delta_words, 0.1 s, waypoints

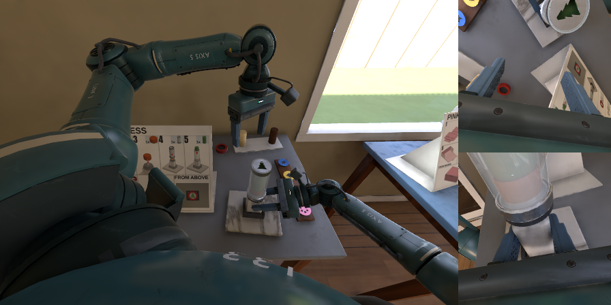R 87 460 279, -94 34 9, 9 0 100, 40. L 54 261 358, 0 100 -1, -80 0 -60, 82. Base. Head 43 42. Camera 537, 0 67 74, 100 0 0

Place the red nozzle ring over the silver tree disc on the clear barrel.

R down 2 tipaway 0 close 7 L left 10 down 20 away 60 tipaway 1 ccw 17 B500500500 E495499
